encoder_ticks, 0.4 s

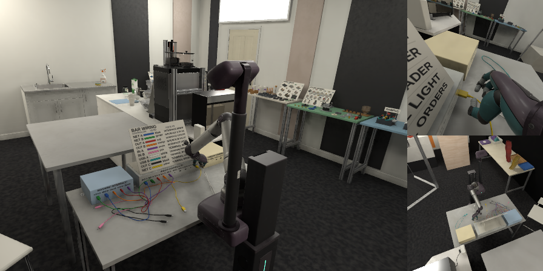R joints 31 55 30 89 86 -56 -25, 635 -219 75, 38 -8 -92, -9 -99 5, 8, tips 17 31 107, 18 63 109, 6 45 62, -11 43 56, -22 42 51. Torso joints 705. Base. Camera -656 796 901, 73 -59 -34, -62 -78 4
2400,2679,2393,3057,3031,1405,1762,8,17,31,107,18,63,109,6,45,62,-11,43,56,-22,42,51,705,0,0,2048

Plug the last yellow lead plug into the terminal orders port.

2309,2652,2425,3060,3253,1151,1965,11,17,29,107,18,66,108,6,44,72,-10,42,62,-21,40,57,705,0,0,2048
